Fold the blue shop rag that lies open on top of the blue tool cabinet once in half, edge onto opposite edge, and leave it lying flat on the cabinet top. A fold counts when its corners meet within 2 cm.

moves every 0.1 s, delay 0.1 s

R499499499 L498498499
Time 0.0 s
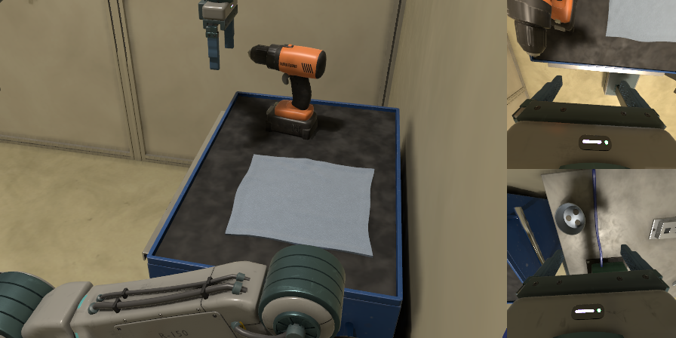C536 R515644326500600500478500402110e433623344 L487616518500600500478500402110e421518564

L498498500
L497498501
L496498502
L495498504
R498498500 L494498506499499499500
L493499508
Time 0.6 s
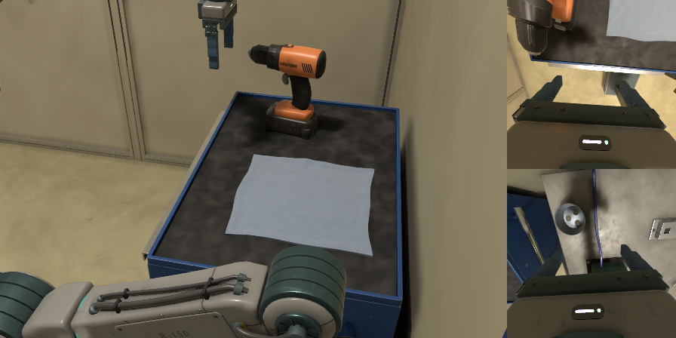C536 R515644326500600500478500402110e433623344 L487616519500600500478500402110e420519566

L492500509
L492501509499500499500
L492502507499500499500
L493503505498500499500
L494504502498499499500
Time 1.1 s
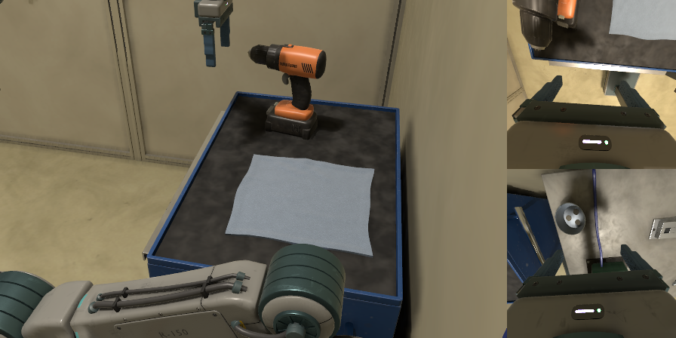C536 R515643326500600500478500402110e433623344 L484616522501600498479498402110e413536574

Re502498500 L495505499498499499500e489571509
Re502498500 L497505496499499498500e494574504
L498505492499500498500
L500504489499500498500
L502503485498500498500
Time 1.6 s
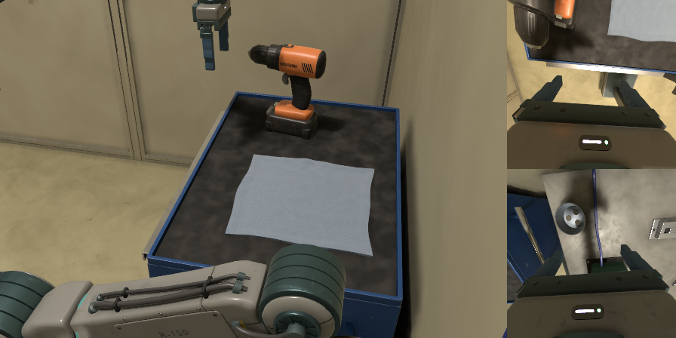C536 R515643326500600500478500402110e433623344 L484619521503600495480496402110e409563578

L504502482498500498500
L505501480499500498500
L506499479499500498500
L506498479499500498500
L505497480499500498500
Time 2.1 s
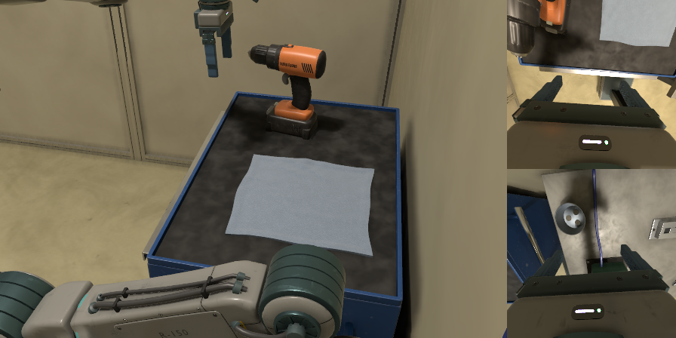C536 R515643326500600500478500402110e433623344 L487620513506600493479494402110e415595569

L504497482
L503496486
L502496490500500499500
L500497494
L499498496
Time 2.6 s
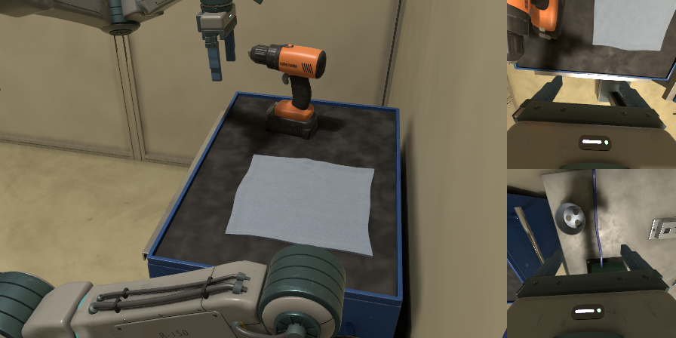C536 R515644326500600500478500402110e433623344 L489619508507599492479494402110e420605561

hold
hold
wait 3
L497497499
hold
hold
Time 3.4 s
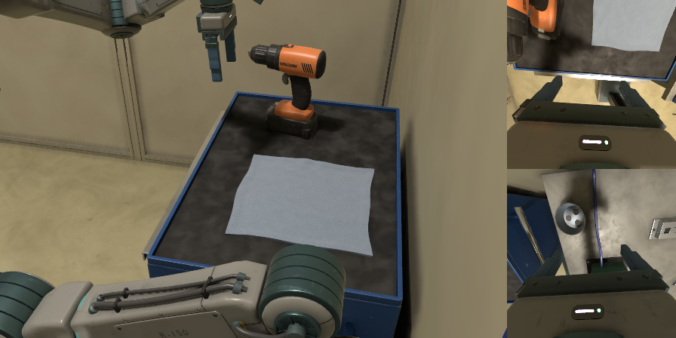C536 R515644326500600500478500402110e433623344 L489619508508599492479494402110e420606561

hold
hold
L502504497499500499460
L508511494498500498460
L515521491498500497460
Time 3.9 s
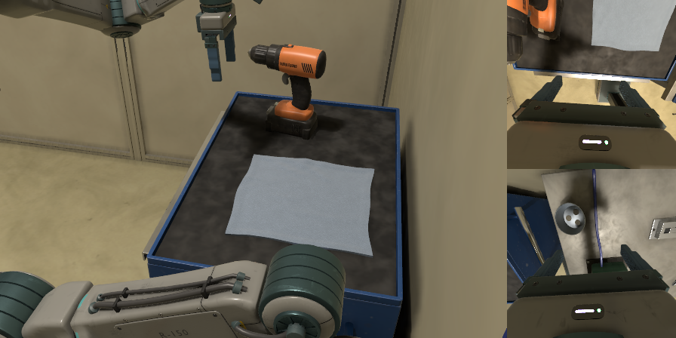C536 R515643326500600500478500402110e433623344 L489619507508599492479493402110e420606561

L521530488499500496500
L525540486500500495460
L527548484502499496480
L526554485504499497500
L523557486505499499500
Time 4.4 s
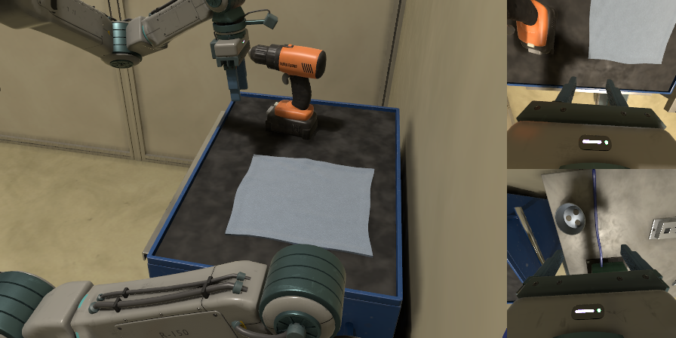C536 R515643326500600500478500402110e433623344 L498634503513599491479494402056e422621549

L519559488505500502500
L516559490505500505500
L511555493505500507500
L508548495504500507500
L504538496503500506500
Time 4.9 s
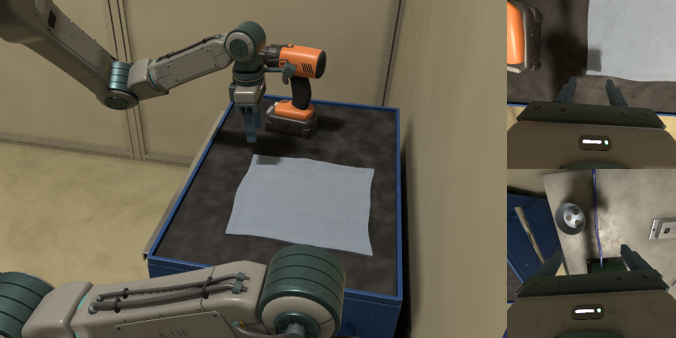C536 R515643326500600500478500402110e433623344 L506657499508600497480498402056e423638528

L501527498502500505500
L499515499
hold
hold
L499500499
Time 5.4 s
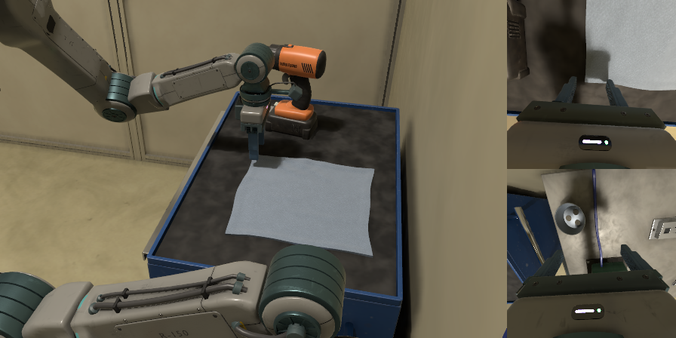C536 R515643326500600500478500402110e433623344 L506666498502600499480499402056e423642521

L499499499
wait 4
L499498500
hold
hold
L499499499500500500484
L499500497
L499502495501500501500
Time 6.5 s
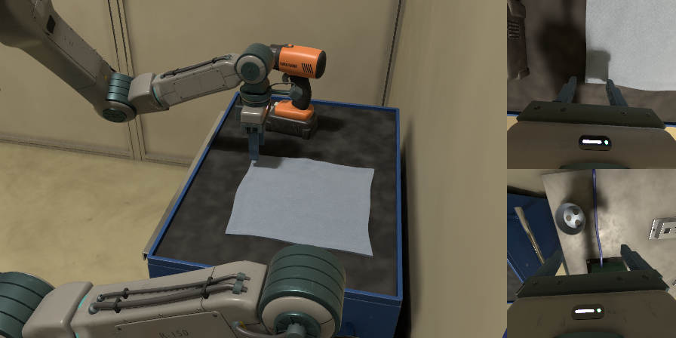C536 R515643326500600500478500402110e433623344 L507666498502600499480499402056e423642521

L499503493
L499503493501500502500
L499504494
L499505497
L499506499
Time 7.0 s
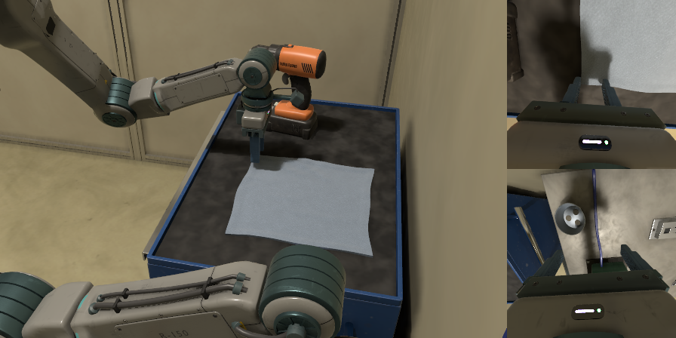C536 R515644326500600500478500402110e433623344 L507668496500600500480500402040e424643517

L498506500
L498506500
L499505499
L499505499
L499505499
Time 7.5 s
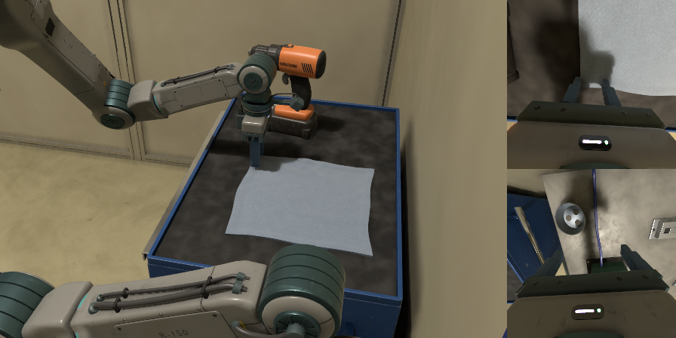C536 R515643326500600500478500402110e433623344 L507671496500600500480500402040e423644516

L499505500
L499498500
hold
hold
hold
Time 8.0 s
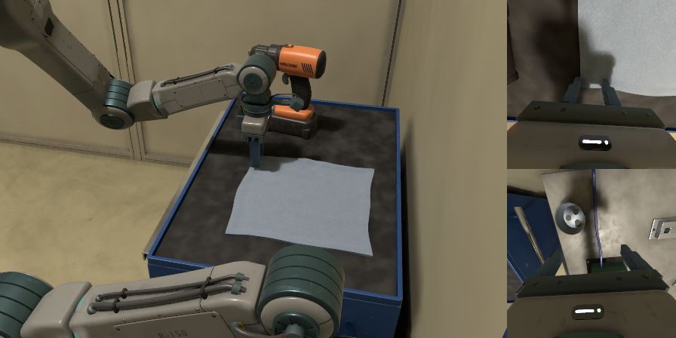C536 R515644326500600500478500402110e433623344 L507671496500600500480500402040e423644516

hold
hold
L498500500
L499502500
hold
hold
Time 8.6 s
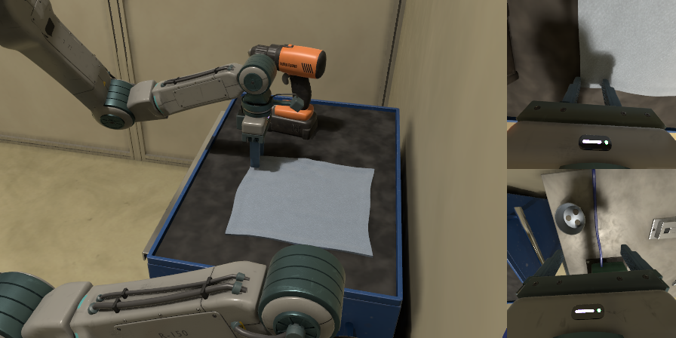C536 R515643326500600500478500402110e433623344 L507671496500600500480500402040e423644516

hold
L499501500500500500490
L499501500500500500490
L499501500500500500490
L499501500500500500490
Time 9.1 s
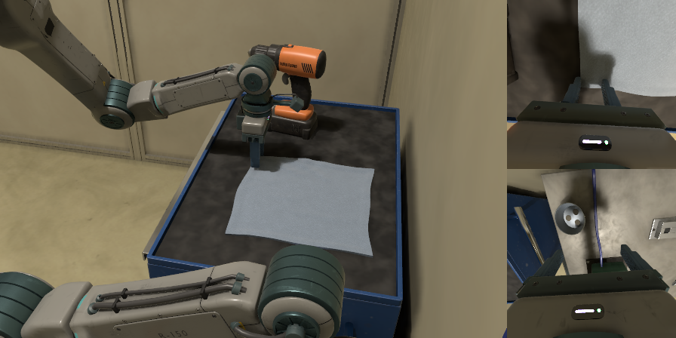C536 R515643326500600500478500402110e433623344 L507671496500600500480500402031e423644516

L498501500500500500490
L498501500500500500490
L499501500500500500490
L499501500500500500490
L499501500500500500490
L499501500501500500490
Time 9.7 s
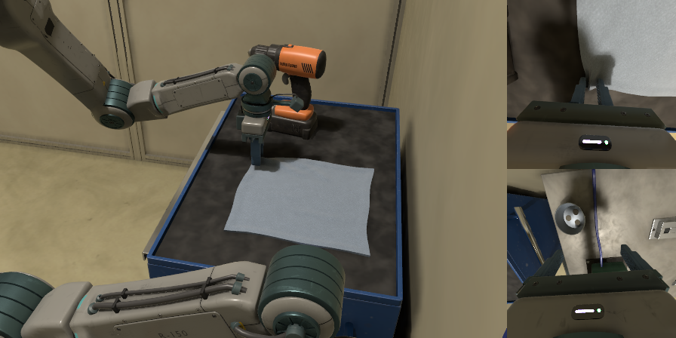C536 R515643326500600500478500402110e433623344 L507671496500600499479499402021e423644516

hold
L499501500500500500494
L499501500500500500494
L499501500500500500494
hold
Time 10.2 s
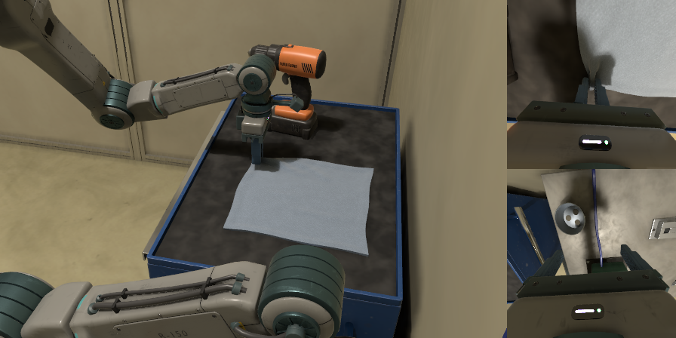C536 R515643326500600500478500402110e433623344 L507671496501600500479500402009e422644516

hold
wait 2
L498494499
L498485497499500498500
L496473491497501495500
L495463483494501493500
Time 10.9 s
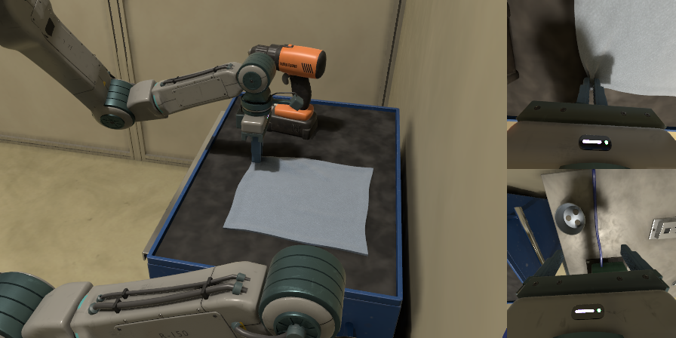C536 R515644326500600500478500402110e433623344 L507669495501600499479500402007e423644516

L492458471492502491500
L489457460490502490500
L487462450490503490500
L486470444490503491500
L486481439491503492500
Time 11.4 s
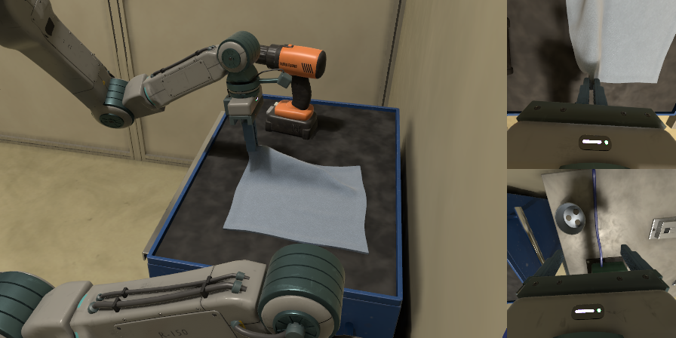C536 R515643326500600500478500402110e433623344 L503654482514598488476492403007e422644517

L486491438493503492500
L486501439499503492500
L486508444504502492500
L488511455509500493500
L491511467512499495500
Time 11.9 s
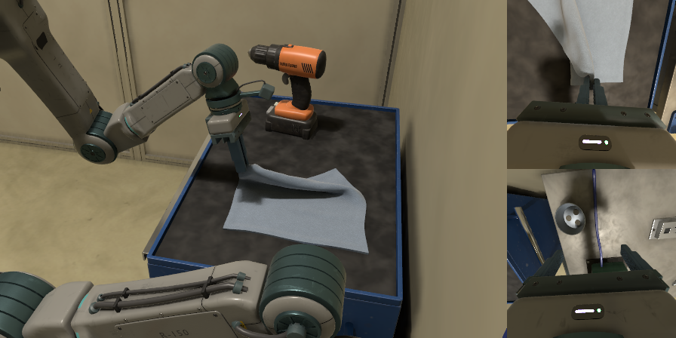C536 R515643326500600500478500402110e433623344 L499653459524596484471491405007e417653494

L494510479512499498500
L496508487510499500500
L497505493
hold
hold
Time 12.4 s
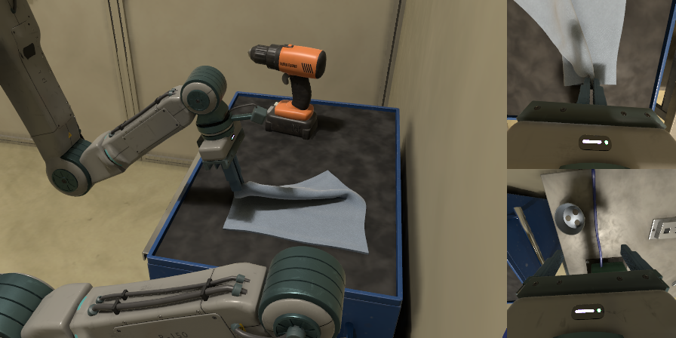C536 R515644326500600500478500402110e433623344 L497657452526596497472504404005e410656468

L499499500501500499490
hold
L499498500
L499498500500500500500
hold
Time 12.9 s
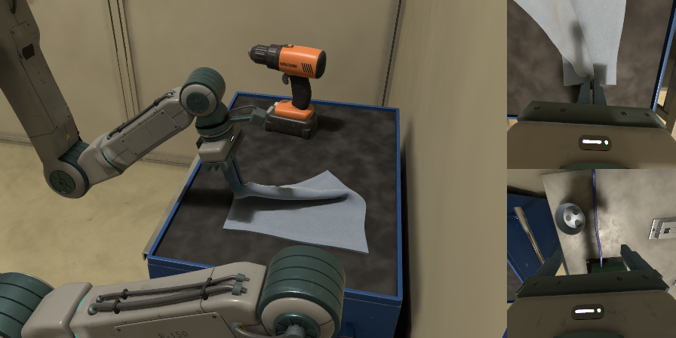C536 R515644326500600500478500402110e433623344 L497657451527596498472505404005e409656467

hold
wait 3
L499499501
L499500501
hold
hold
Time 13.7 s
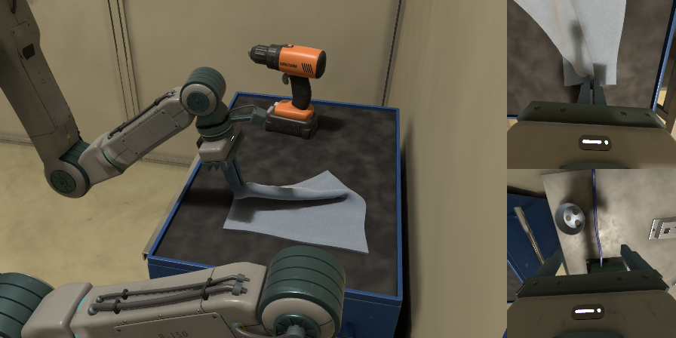C536 R515644326500600500478500402110e433623344 L497657452526596497472505404005e410656468

hold
L497504498
L495510496501499501500
L493517492501499504500
L492521490501499507500
L493520491501499508500
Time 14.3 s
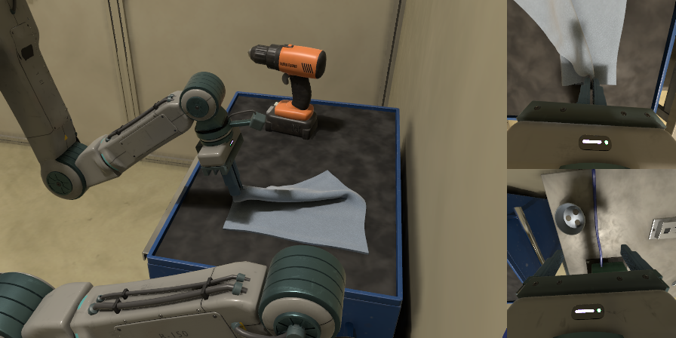C536 R515643326500600500478500402110e433623344 L496660450524597498473505404005e407656465

L494517493501499507500
L496510496
hold
hold
hold
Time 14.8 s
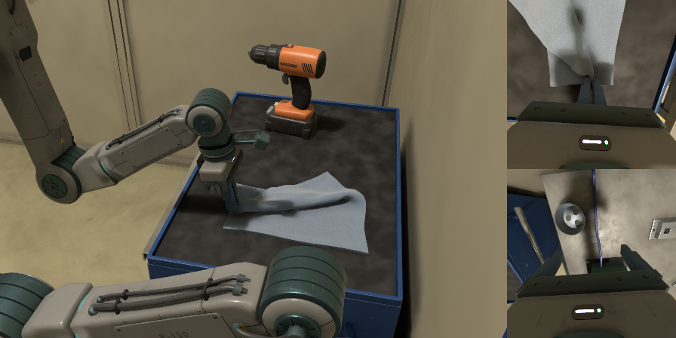C536 R515644326500600500478500402110e433623344 L494666448517598499474504404005e407656463

hold
L499499500500500500540
L499499500500500500540
L499499500500500500540
L499499500500500500540
L499499500500500500540
L499499500500500500530
hold
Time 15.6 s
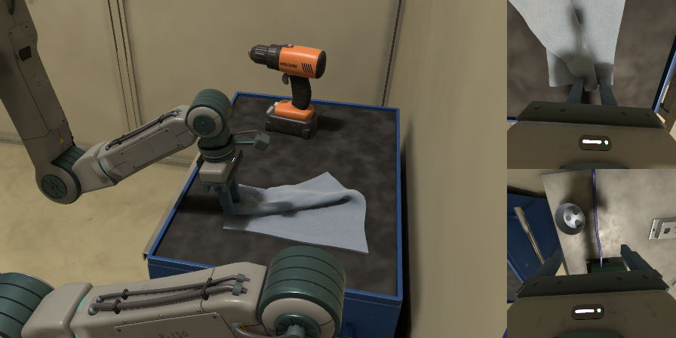C536 R515644326500600500478500402110e433623344 L494666448517599500473504404049e407656463

hold
L499497501500500499500
L502491503500500497500
L506484505499500495500
L517477512498497494500
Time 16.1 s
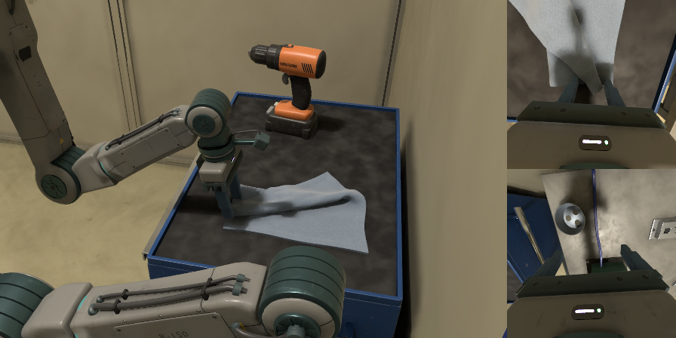C536 R515644326500600500478500402110e433623344 L494666448518598500474504404050e407656463

L528475519497494494500
L538477526497488495500
L544482529497483498500
L544487529497479501500
L542491527497477503500
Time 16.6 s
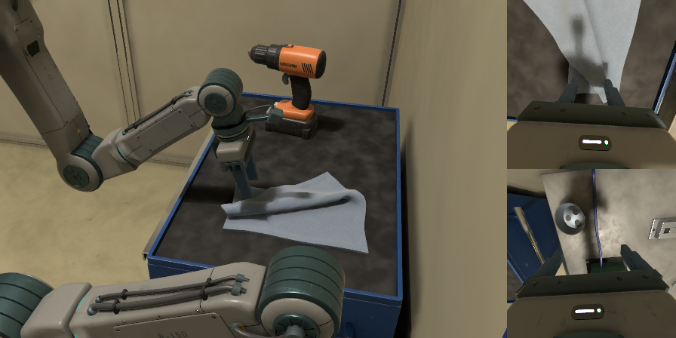C536 R515644326500600500478500402110e433623344 L505658455525597499484503401050e418654472

L539494526497476504500
L537496524498476504500
L536497524498477506500
L535499524498477507500
L535501524497478508500
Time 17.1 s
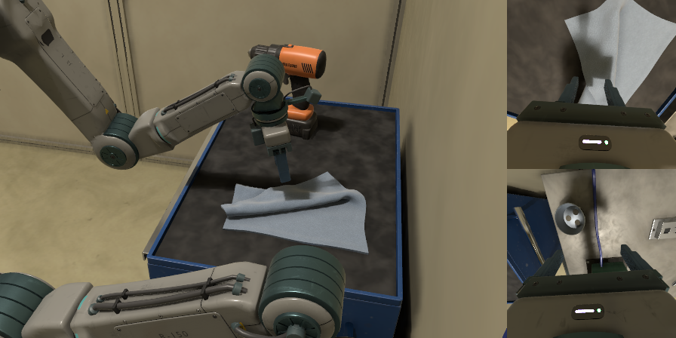C536 R515643326500600500478500402110e433623344 L521656465519598503515500401050e434646481

L535503524497478509500
L536506524496479510500
L537509524496480510500
L536515524497484508500
L534520522498488505500
